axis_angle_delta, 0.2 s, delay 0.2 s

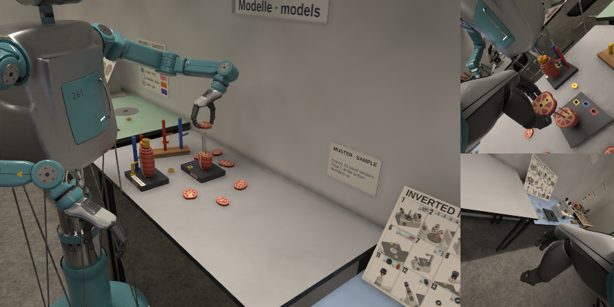R 367 -370 151, 1 0 -100, 100 0 1, 65, tips 15 7 125, 21 87 126, 4 87 125. L 391 342 229, -1 0 -100, 65 76 0, 48, tips 14 -14 124, 21 -77 125, 4 -76 125. Base. Camera 851 -1048 750, -22 89 -41, 97 25 0

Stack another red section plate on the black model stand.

right position: 0.0 0.0 0.0; gripper: 6.5; thumb: 0.0 0.1 0.0; index: 0.0 -0.1 0.0; middle: 0.0 0.0 0.0
left position: 0.1 0.1 -2.3; rotation: -0.11 0.31 0.94 0.8; gripper: 3.3; thumb: 0.1 -1.4 -0.2; index: 0.0 0.9 -0.1; middle: 0.0 0.4 -0.1
base: 0.0 0.0 0.0
